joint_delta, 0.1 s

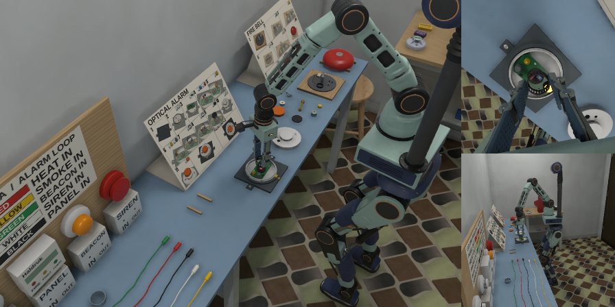R joints -33 37 10 109 -10 36 -19, 388 303 878, 0 0 -100, 92 -39 0, 40. Torso joints 380. Base. Camera -217 1255 2046, 43 -55 -71, -79 -61 -1

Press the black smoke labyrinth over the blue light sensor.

R496503499502499495504491
